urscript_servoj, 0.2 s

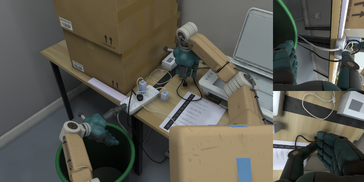R joints 34 73 74 -123 111 -116, 496 -678 841, -2 -18 -98, 27 -95 17, 0, tips 0 -15 180, 43 5 184, 14 5 184, -14 5 184, -43 5 184. L joints 69 -11 25 63 -70 94, 623 -264 712, -11 -85 -51, -6 -50 86, 156, tips 0 97 180, 43 -93 183, 14 -93 183, -14 -93 183, -43 -93 183. Torso joints 325. Camera 67 213 1632, 47 -54 -69, -76 -65 -1
servoj([0.5963, 1.2732, 1.2893, -2.1510, 1.9302, -2.0171]) # right
rq_move(255) # right
set_thumb([0.000, -0.015, 0.180]) # right
set_index([0.043, 0.005, 0.184]) # right
set_middle([0.014, 0.005, 0.184]) # right
set_ring([-0.014, 0.005, 0.184]) # right
set_little([-0.043, 0.005, 0.184]) # right
servoj([1.2088, -0.1840, 0.4363, 1.1074, -1.2290, 1.6343]) # left
rq_move(0) # left
set_thumb([0.000, 0.097, 0.180]) # left
set_index([0.043, -0.093, 0.183]) # left
set_middle([0.014, -0.093, 0.183]) # left
set_ring([-0.014, -0.093, 0.183]) # left
set_little([-0.043, -0.093, 0.183]) # left
set_torso([0.325])

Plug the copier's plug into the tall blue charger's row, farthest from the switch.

servoj([0.5561, 1.3065, 1.3066, -2.0963, 1.8994, -1.9681]) # right
rq_move(226) # right
set_thumb([0.000, -0.028, 0.181]) # right
set_index([0.043, 0.017, 0.183]) # right
set_middle([0.014, 0.021, 0.184]) # right
set_ring([-0.014, 0.021, 0.184]) # right
set_little([-0.043, 0.017, 0.183]) # right
servoj([1.2144, -0.1855, 0.4293, 1.0991, -1.2267, 1.6376]) # left
rq_move(11) # left
set_thumb([0.000, 0.093, 0.182]) # left
